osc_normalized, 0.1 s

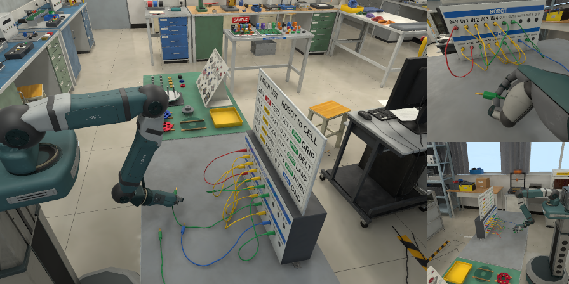R 444 66 45, 43 55 -71, 77 -63 -2, 2, tips 18 34 106, 19 57 108, 7 45 62. Base. Camera 333 -722 889, 27 77 -58, 95 -32 1

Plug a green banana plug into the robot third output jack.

[0.010, 0.001, -0.052, -0.018, 0.002, 0.015, 1.00, 0.000, 0.000, 0.000, 0.002, -0.006, -0.006, 0.000, 0.000, 0.000, 0.000, 0.000, 0.000]
